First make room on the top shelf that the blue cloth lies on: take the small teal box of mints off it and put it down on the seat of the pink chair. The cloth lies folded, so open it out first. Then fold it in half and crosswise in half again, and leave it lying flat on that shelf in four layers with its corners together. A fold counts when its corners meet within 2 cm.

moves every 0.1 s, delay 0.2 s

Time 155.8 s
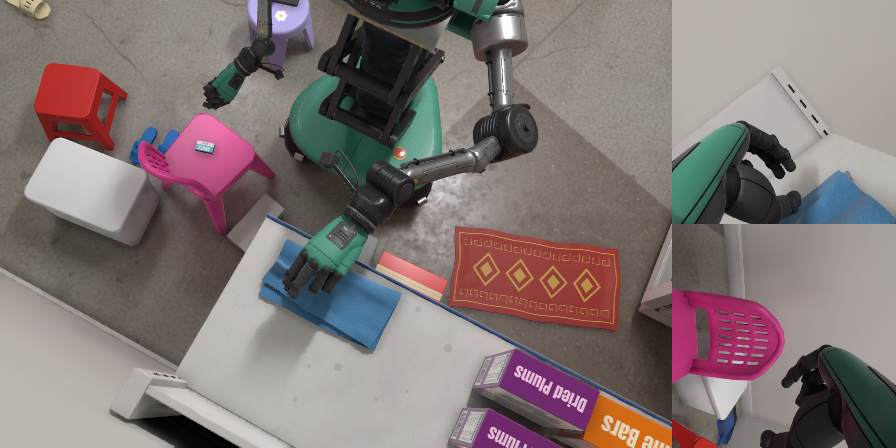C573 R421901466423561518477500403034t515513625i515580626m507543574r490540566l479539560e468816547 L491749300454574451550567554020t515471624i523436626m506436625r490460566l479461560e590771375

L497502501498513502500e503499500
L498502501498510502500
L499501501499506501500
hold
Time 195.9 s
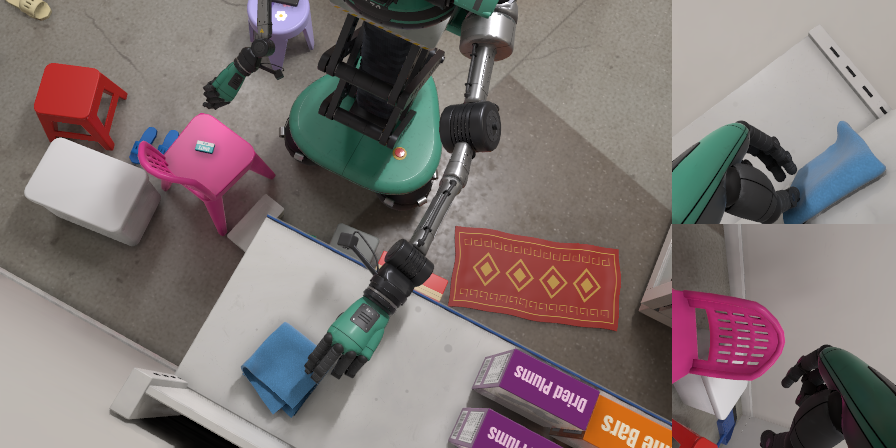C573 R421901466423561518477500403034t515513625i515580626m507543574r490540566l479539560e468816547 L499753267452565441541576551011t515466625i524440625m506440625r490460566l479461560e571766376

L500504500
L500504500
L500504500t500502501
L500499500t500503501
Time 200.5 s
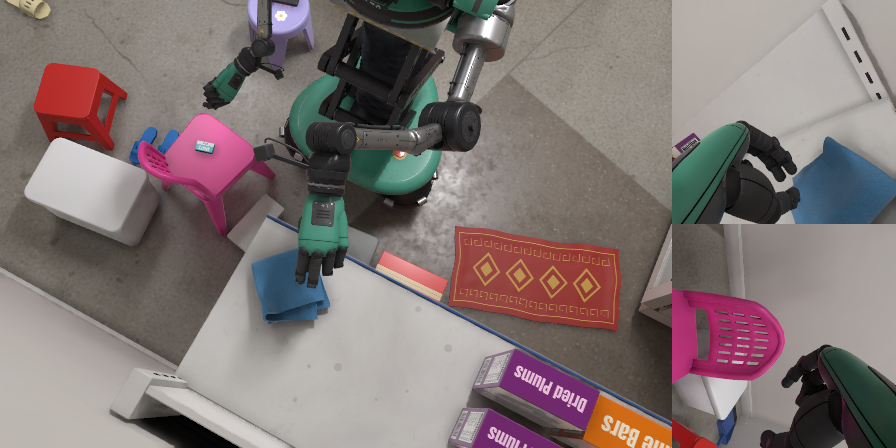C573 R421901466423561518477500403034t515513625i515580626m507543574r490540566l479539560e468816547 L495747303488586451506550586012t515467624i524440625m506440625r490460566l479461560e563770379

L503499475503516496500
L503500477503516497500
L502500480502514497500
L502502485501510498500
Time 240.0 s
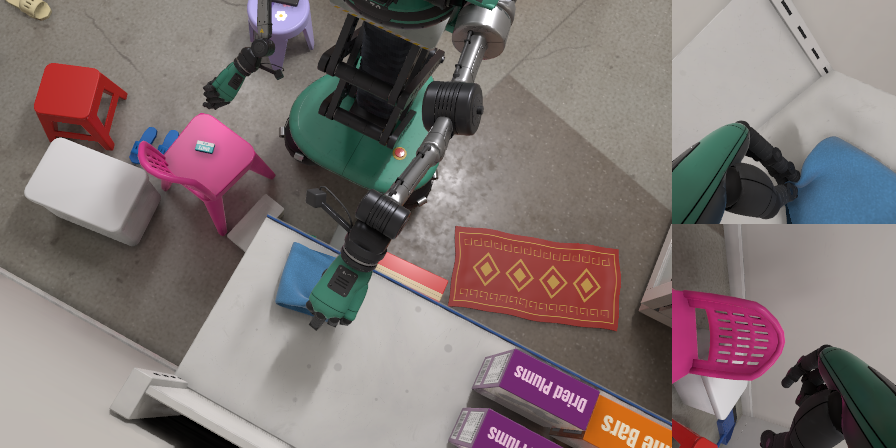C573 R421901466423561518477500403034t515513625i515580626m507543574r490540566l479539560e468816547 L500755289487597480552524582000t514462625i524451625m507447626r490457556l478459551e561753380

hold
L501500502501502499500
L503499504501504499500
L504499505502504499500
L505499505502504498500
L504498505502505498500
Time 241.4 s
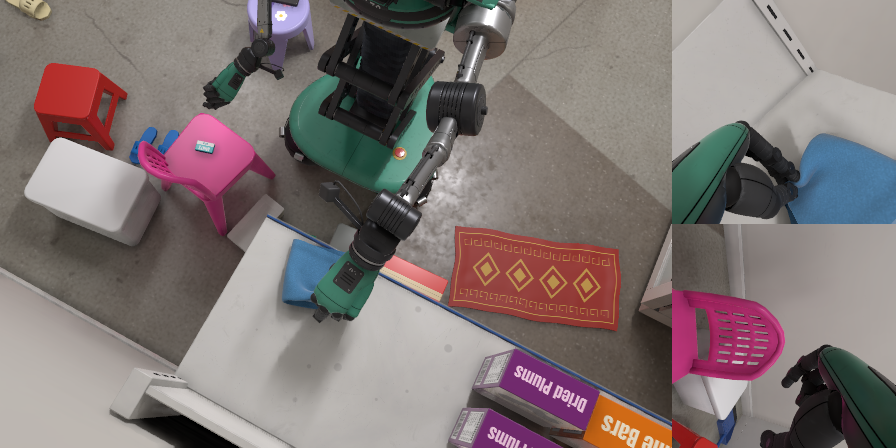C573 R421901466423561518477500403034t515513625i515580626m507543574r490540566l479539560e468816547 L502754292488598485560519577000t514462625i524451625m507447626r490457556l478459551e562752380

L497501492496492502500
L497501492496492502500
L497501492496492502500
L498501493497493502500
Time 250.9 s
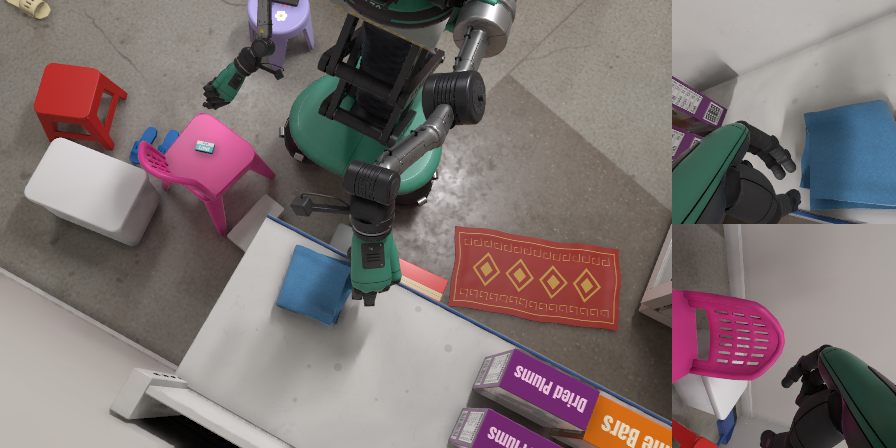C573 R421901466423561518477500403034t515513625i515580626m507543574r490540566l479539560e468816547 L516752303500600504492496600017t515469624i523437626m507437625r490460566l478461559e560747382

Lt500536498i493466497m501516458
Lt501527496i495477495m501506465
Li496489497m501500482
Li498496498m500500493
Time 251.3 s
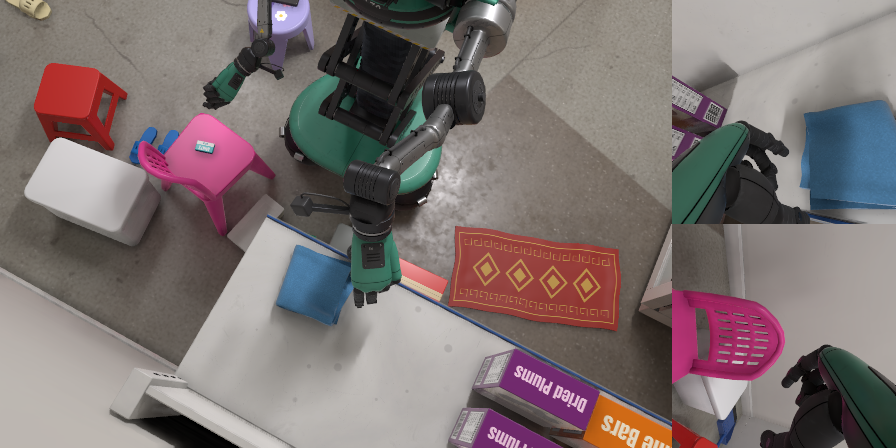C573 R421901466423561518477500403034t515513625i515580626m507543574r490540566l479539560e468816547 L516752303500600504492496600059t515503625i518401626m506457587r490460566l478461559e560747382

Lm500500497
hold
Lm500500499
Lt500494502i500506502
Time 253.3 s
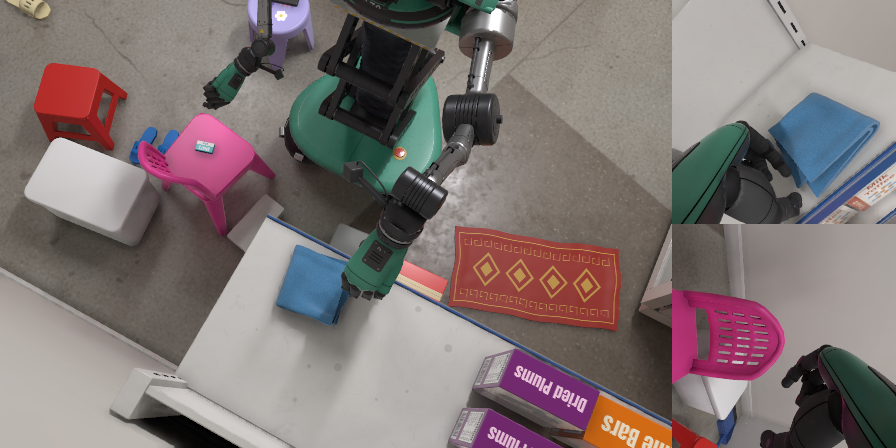C573 R421901466423561518477500403034t515513625i515580626m507543574r490540566l479539560e468816547 L516753303498600497560504580011t515473624i515438625m506457574r490460566l478461559e570758377

Lr500500501
L500500500m500500501l500500501
hold
hold
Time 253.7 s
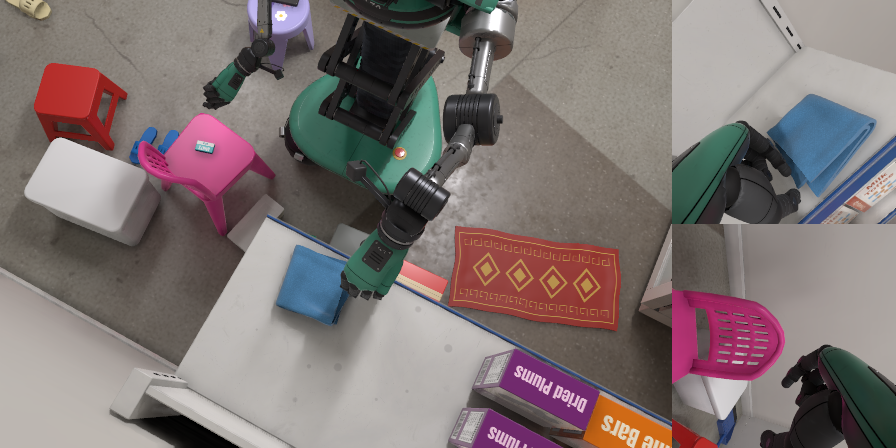C573 R421901466423561518477500403034t515513625i515580626m507543574r490540566l479539560e468816547 L516753303497600496562505578009t515470624i516436625m506457574r490460566l479461559e570758377

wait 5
L500500500500501500500
L500502500
L500504500
L500505500
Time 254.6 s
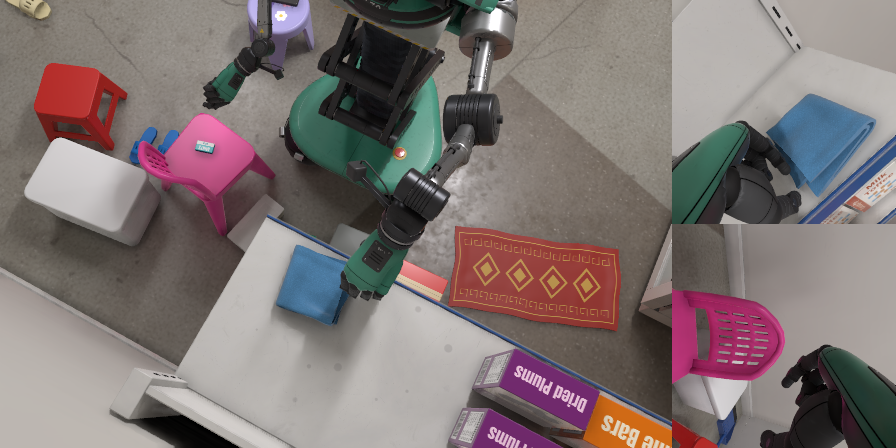C573 R421901466423561518477500403034t515513625i515580626m507543574r490540566l479539560e468816547 L516753303497600496562504578010t515471624i516436625m506457574r490460566l479461560e570758377

L500505500
L500505500
L501504500501500500500
L501504501
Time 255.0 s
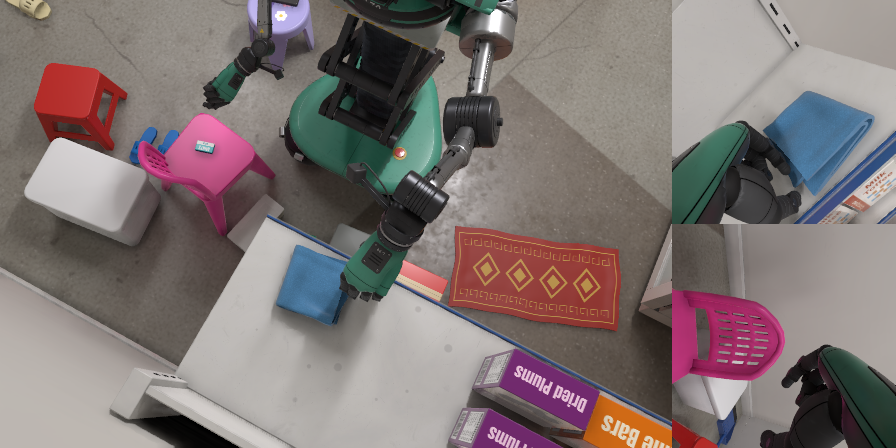C573 R421901466423561518477500403034t515513625i515580626m507543574r490540566l479539560e468816547 L516755303497600496562504578010t515471624i516436625m506457574r490460566l479461560e571760377

L500504501
L500505500
L500505500
L500505500
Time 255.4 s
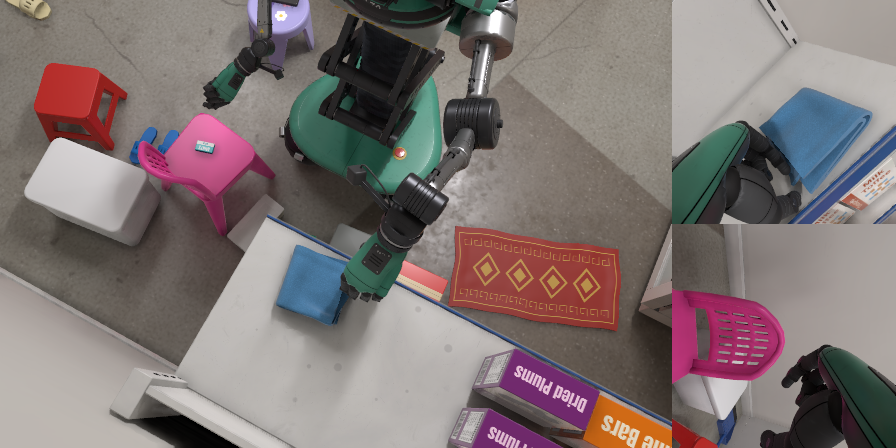C573 R421901466423561518477500403034t515513625i515580626m507543574r490540566l479539560e468816547 L516757303497600497562504578010t515471624i516436625m506457574r490460566l479461560e571762377

L500504500
L500499500
Li499500500
L500500500
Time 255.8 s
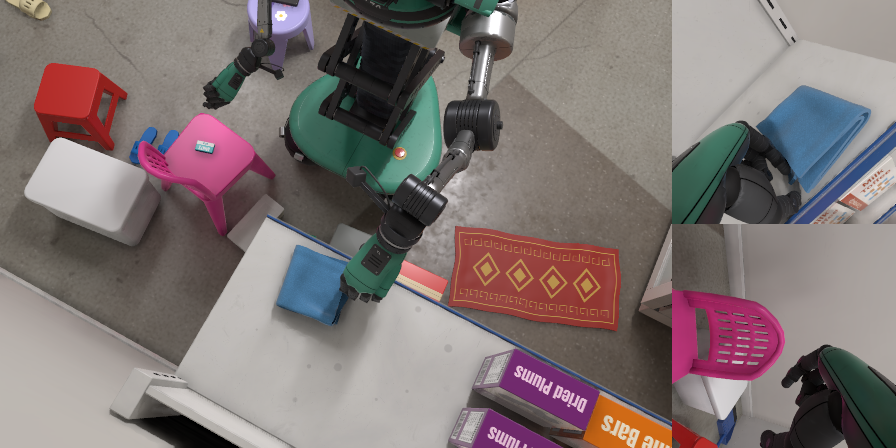C573 R421901466423561518477500403034t515513625i515580626m507543574r490540566l479539560e468816547 L516758303497600497562504578010t515471624i515436625m506457574r490460566l479461560e572763376

hold
hold
hold
L500500499498500502500t500498500i500501500
L499500498496500503500t500495500i500504500
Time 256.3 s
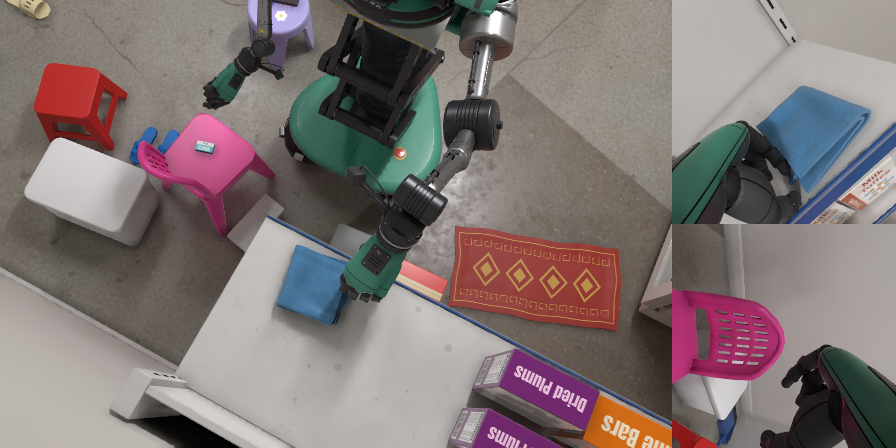C573 R421901466423561518477500403034t515513625i515580626m507543574r490540566l479539560e468816547 L516758303497600497562504578010t515471624i515436625m506457574r490460566l479461560e572762376

L499500497496499503500
L498500497497499503500t500495500i500504500
L498501497498500502500t500496500i500504500
L498501498t500496500i500504500
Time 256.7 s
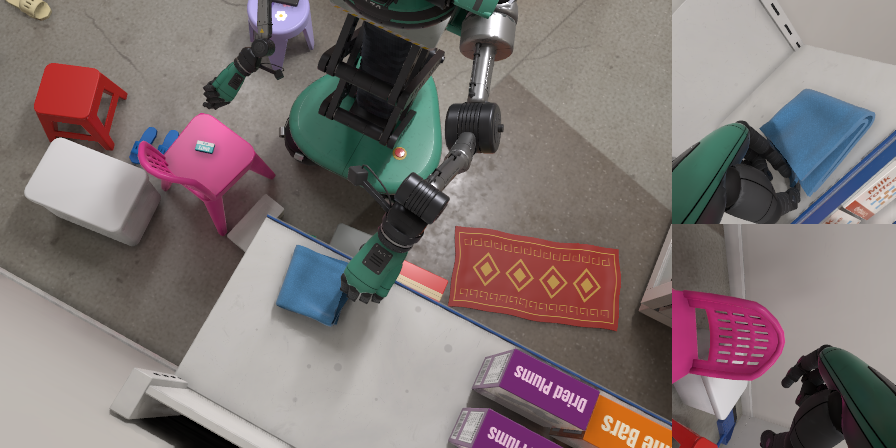C573 R421901466423561518477500403034t515513625i515580626m507543574r490540566l479539560e468816547 L515758302493599492561511578003t515466624i516440625m506457574r490460566l479461560e573766376

L499500499t500496500i501504500
L499500499t500496500i501504500
Lt500495500i501504500
Lt500495500i500504500
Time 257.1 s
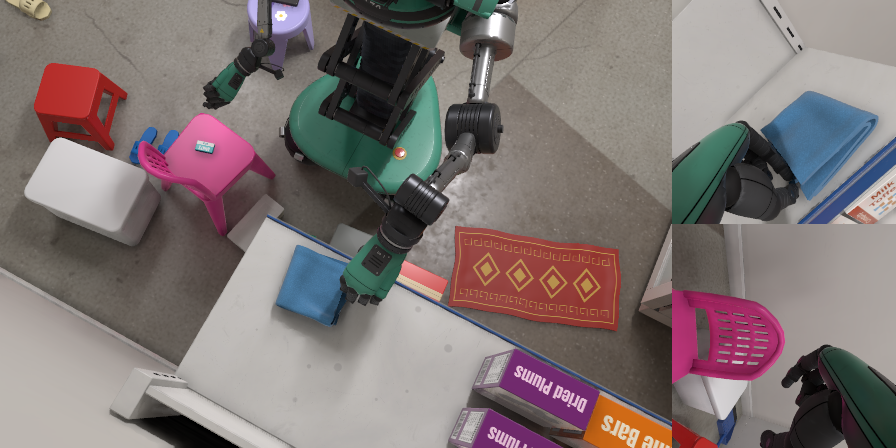C573 R421901466423561518477500403034t515513625i515580626m507543574r490540566l479539560e468816547 L514758301492599491562512578000t515462624i516444625m506457574r490460566l479461560e573766376

Lt500494500i500505500
Lt500493500i501506499
Lt500493499i501507498
Lt501489496i502511497m500500499r500500499l500500499
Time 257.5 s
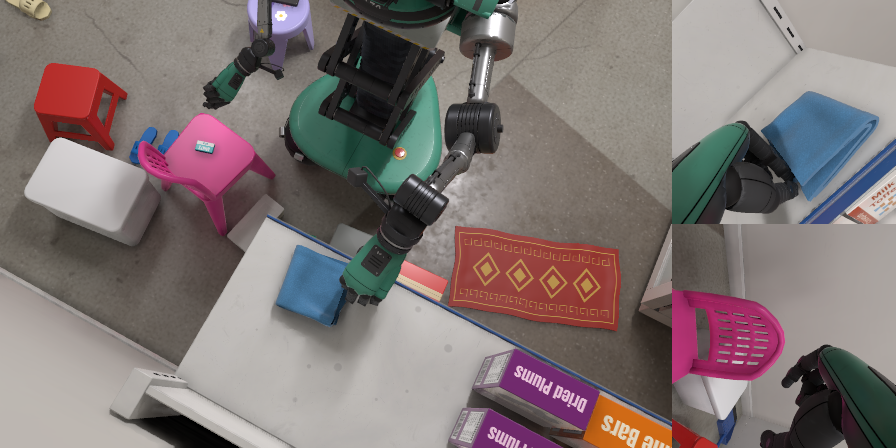C573 R421901466423561518477500403034t515513625i515580626m507543574r490540566l479539560e468816547 L514758301492599491562512578000t515460626i516446626m506457574r490460566l479461560e573766376

Lt502474490i504525489m500500497r500500497l500500498
Lt504462482i507536480l501500497
Lt504459480i507537478m500500497r500500497
Li507535478m500500497r500500497l501499497
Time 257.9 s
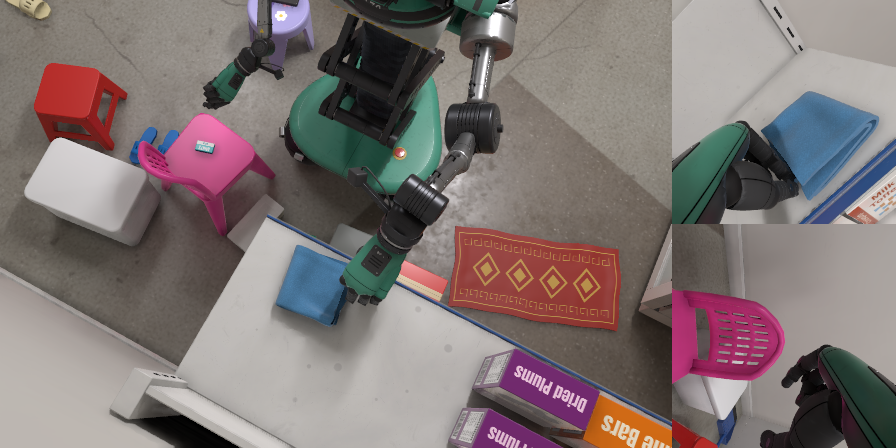C573 R421901466423561518477500403034t515513625i515580626m507543574r490540566l479539560e468816547 L514758301492599491562512578000t516460626i517448626m506457573r490460565l479461559e573766376

Lt511465482m500500497
Lt511470484i505522484m500500497r500500497l500500498
Lm500500497r500500497l500500498
L500495500m500500497l500500498
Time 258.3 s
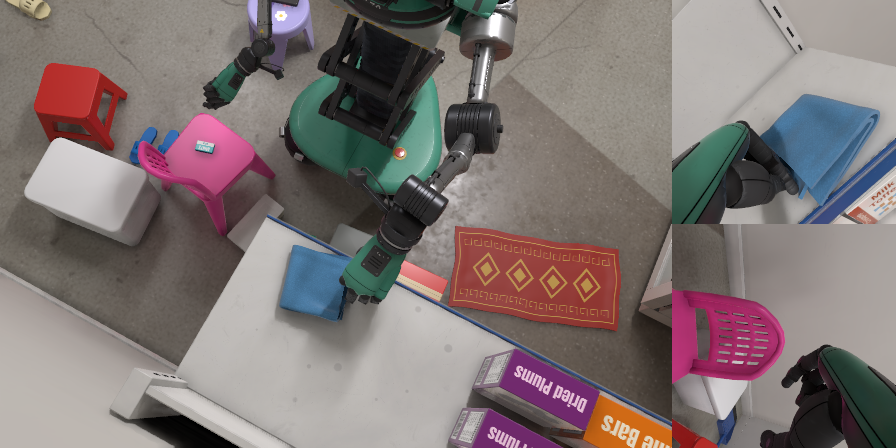C573 R421901466423561518477500403034t515513625i515580626m507543574r490540566l479539560e468816547 L514758301492599491562512578000t508448622i519462620m506455570r491460561l479460555e573766376

L500491501i505521485m500500497r499499497l500499498
L500488501m500500497l500499498
L500488501m500500497
L499492500r500499499l500499499
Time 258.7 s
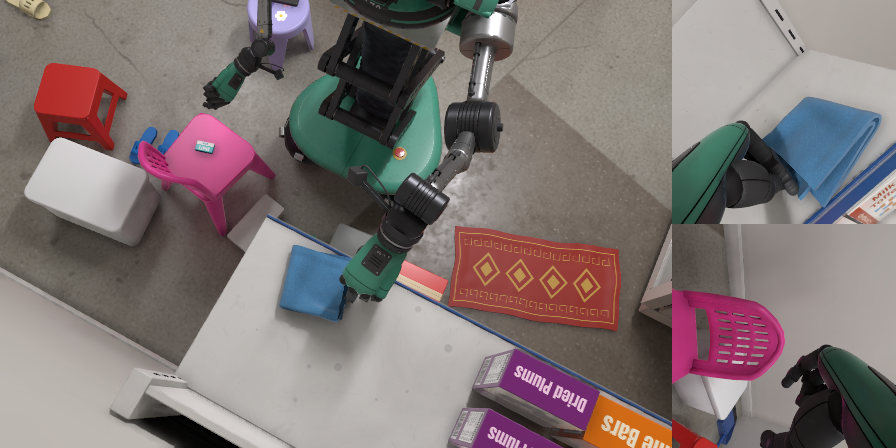C573 R421901466423561518477500403034t515513625i515580626m507543574r490540566l479539560e468816547 L514756301492599491562512578000t508447621i519463620m506452569r490460558l479460553e572764376

L499497500r500499499l500499499
L500499500
Lt508510504i498487506m500502499r500499501l500500501
Lt508511503m500504501r500500504l501502504
Lt507510503i498488505m501505502r500501506l501502505
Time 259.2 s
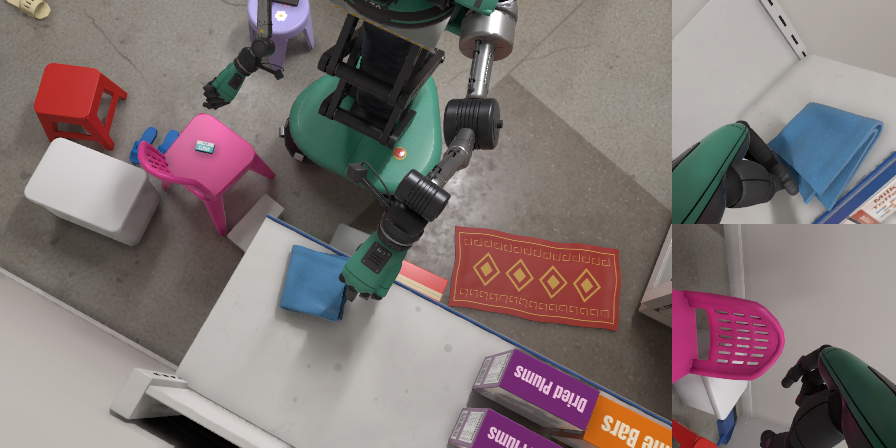C573 R421901466423561518477500403034t515513625i515580626m507543574r490540566l479539560e468816547 L514753301492599491562512578000t507446621i519463620m506451568r490458556l478458551e571761377

Lt509489494i502508496m501503500r500500502l501501502
Lt508491496i502506497m500500497r500499497l500499498
Lt507507502i500490503m500500497r500499498l500499498
Lt505504502i500492503m500501500r500500501l501500500
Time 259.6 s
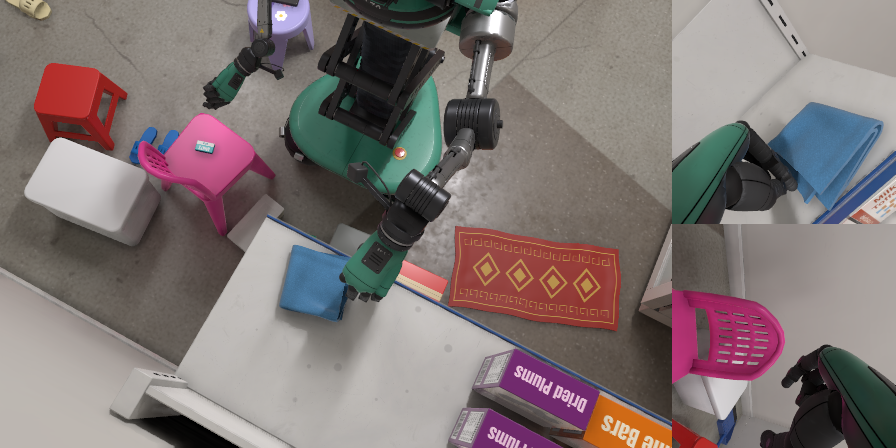C573 R421901466423561518477500403034t515513625i515580626m507543574r490540566l479539560e468816547 L514753301492599491562512578000t508450621i519460621m507456569r490459561l479460555e571762377

L500500501499502501500t503507503i498491504m500501501r500500502l500500502
L501500501497504503500t503513503i498488504m500500502r500502503l501501503
L503499501494507506500t504520503i499480504m500500502r500502504l500501504
L505499502493510508500t503521503i499479503m500500506l500501504
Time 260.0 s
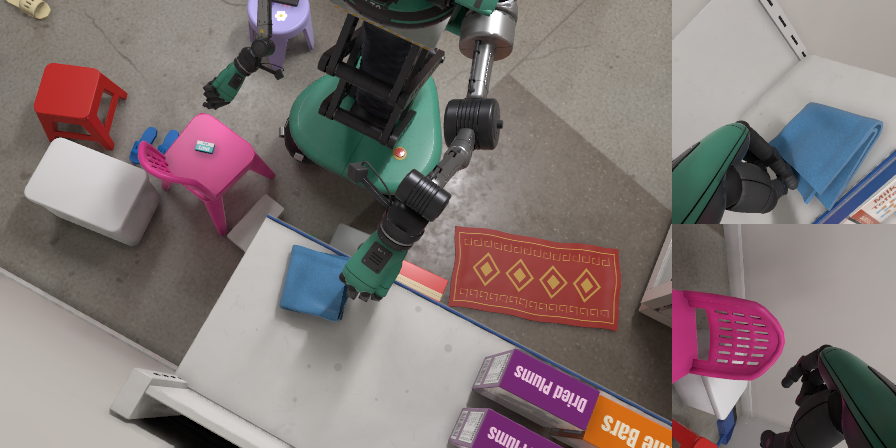C573 R421901466423561518477500403034t515513625i515580626m507543574r490540566l479539560e468816547 L514754302491599490563513576000t509451621i519456623m506456568r490458561l479459555e572763376

L506500503492511509500t503516502i499483502l500501503
L506501503491512510500t501506500i499493499m500500504r500500502
L505501503491512510500i499498499
L504500502492512509500i498500499
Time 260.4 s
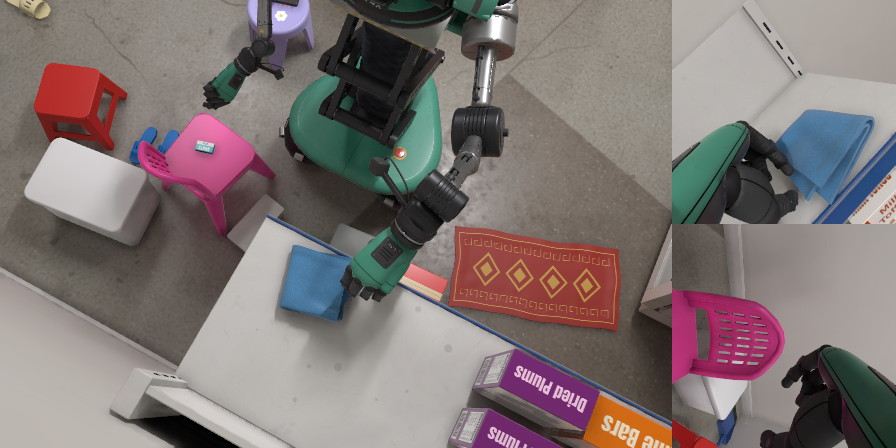C573 R421901466423561518477500403034t515513625i515580626m507543574r490540566l479539560e468816547 L515753302480596483570527567009t512471624i518436627m506456573r490460564l479461559e577771376

L503500502494510507500t501500501r500499501
L503500501495507506500
L503499501497504504500t501500500
Li499500500
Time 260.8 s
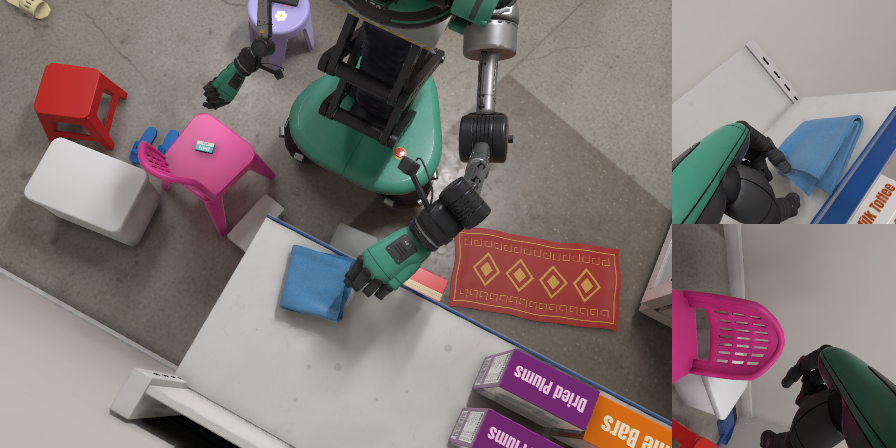C573 R421901466423561518477500403034t515513625i515580626m507543574r490540566l479539560e468816547 L516753303464590476575543550012t513472624i516434626m506456574r490460566l479461560e581779377

Lt502500500
Lt501500500
hold
hold
L500501500
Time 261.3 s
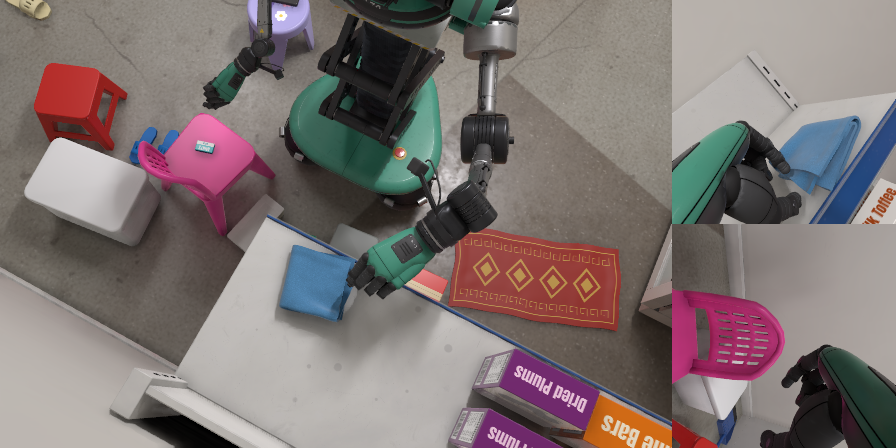C573 R421901466423561518477500403034t515513625i515580626m507543574r490540566l479539560e468816547 L517753303460588475575547546012t515472624i515434626m506456574r490460566l479461560e582781377

L499502500
L499504500
L499505501
L500505501
L500504500
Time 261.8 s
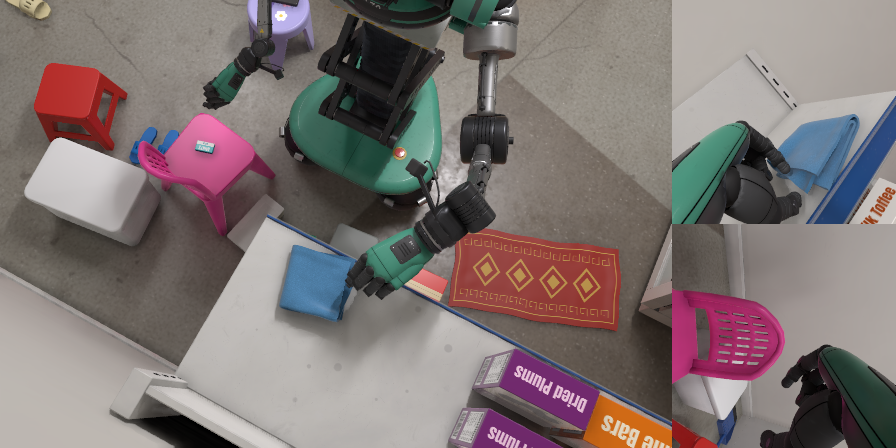C573 R421901466423561518477500403034t515513625i515580626m507543574r490540566l479539560e468816547 L517754303460588475575547546012t515472624i515434626m506456574r490460566l479461560e582781377

L500504500
L500505500
L500505500
L500500500
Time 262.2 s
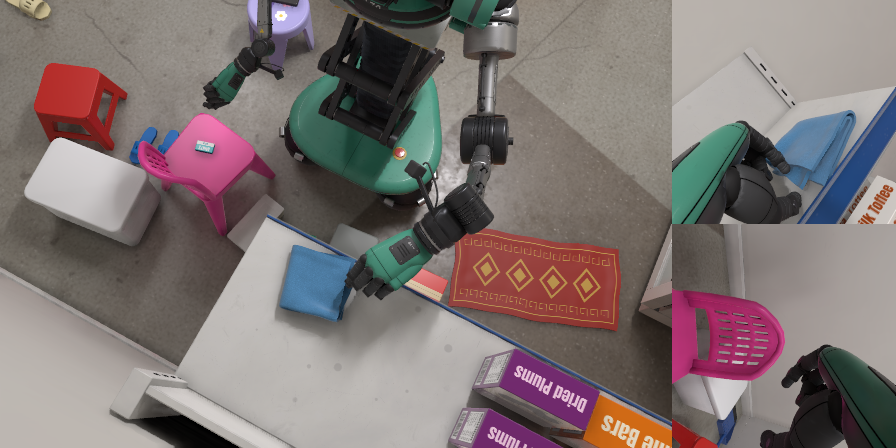C573 R421901466423561518477500403034t515513625i515580626m507543574r490540566l479539560e468816547 L517756303460588475575547546012t515472624i515434626m506456574r490460566l479461560e583783378

hold
hold
hold
hold
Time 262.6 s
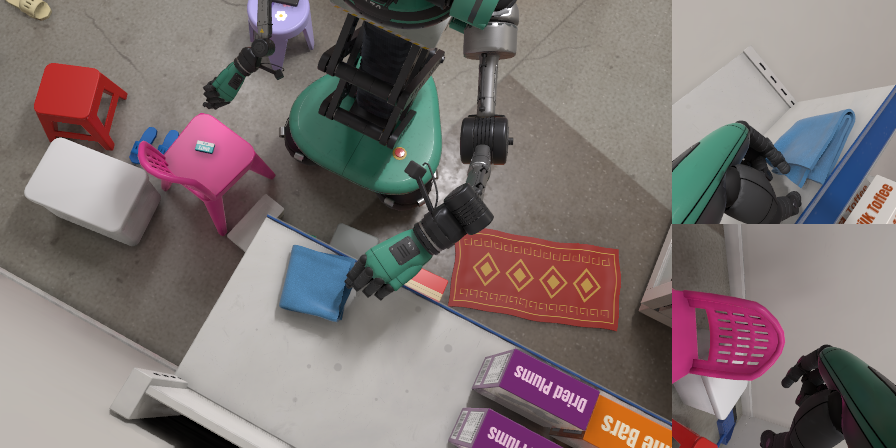C573 R421901466423561518477500403034t515513625i515580626m507543574r490540566l479539560e468816547 L517757303460588475575547546011t515471624i515434626m506456574r490460566l479461560e583783378

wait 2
L498499500
L497499500
L496499500
L496499501
L497498501
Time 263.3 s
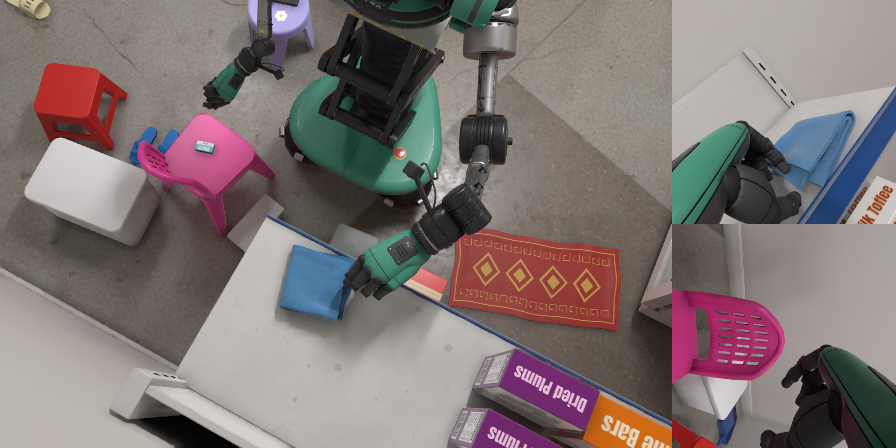C573 R421901466423561518477500403034t515513625i515580626m507543574r490540566l479539560e468816547 L516757303460588475575547547011t515472624i515434626m506456574r490460566l479461560e582783378

L498497501
L498497500
L497497500
L497497501
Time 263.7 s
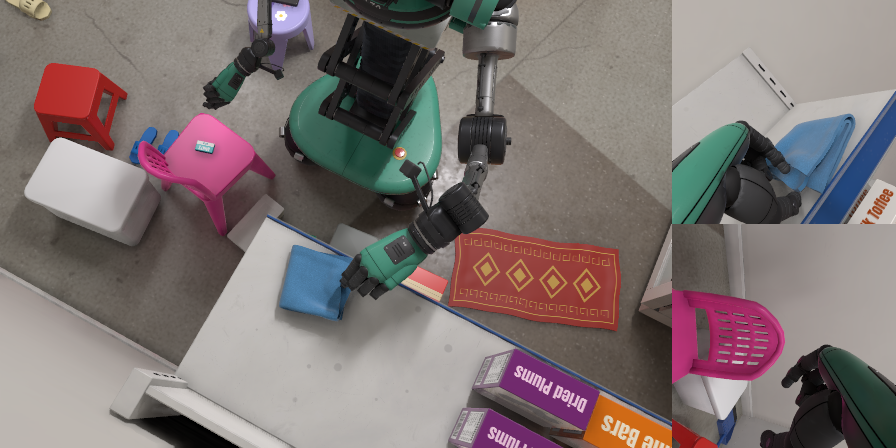C573 R421901466423561518477500403034t515513625i515580626m507543574r490540566l479539560e468816547 L514756303460588475575547547012t515472624i515434626m506456574r490460566l479461560e581782378

L497497501
L496497501
L496497500
hold
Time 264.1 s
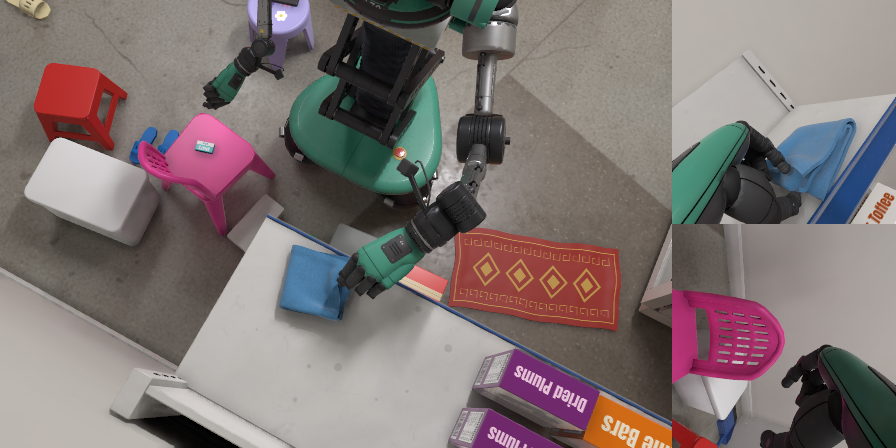C573 R421901466423561518477500403034t515513625i515580626m507543574r490540566l479539560e468816547 L513755303460588475575547546012t515472624i515434626m506456574r490460566l479461560e580781377

hold
L500500500
hold
Lt500498500i500505499
L501500501t500496500i500507499
L502501502i500506500
Lt500496500i500504500
